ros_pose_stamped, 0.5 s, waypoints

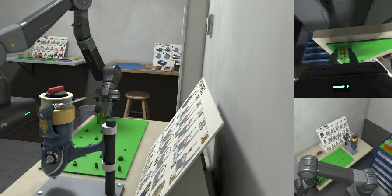R 412 247 18, 1 -67 -74, 100 1 1, 32. Base. Camera 747 -768 373, -13 96 -25, 99 15 5
pose: {position: {x: 0.4122, y: 0.2471, z: 0.0179}, orientation: {x: 0.657, y: 0.663, z: -0.249, w: 0.257}}
gripper: {position: 0.0324}
base: {forward: 0.0000, left: 0.0000, turn_left: 0.000}

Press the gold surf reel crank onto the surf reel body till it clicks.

pose: {position: {x: 0.4116, y: 0.2467, z: 0.0180}, orientation: {x: 0.657, y: 0.663, z: -0.249, w: 0.257}}
gripper: {position: 0.0104}
base: {forward: -0.0001, left: 0.0000, turn_left: 0.000}
